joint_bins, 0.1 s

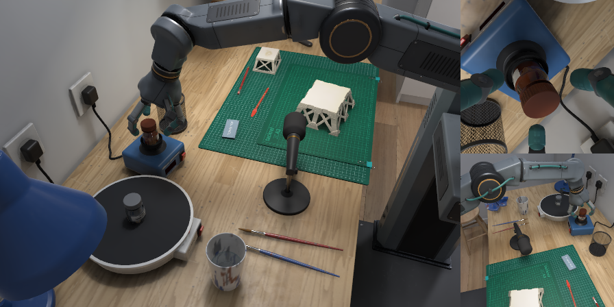R joints 81 68 35 -18 66 -17, 178 -772 136, 6 -35 -93, 13 -92 36, 69, tips 0 -42 146, 37 21 147, -37 21 147. Torso joints 478. Camera 788 -369 698, -69 -23 -68, -31 95 -1

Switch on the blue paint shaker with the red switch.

128 117 145 130 120 135 126 128 128 128 128 128 128 128 128 128 128
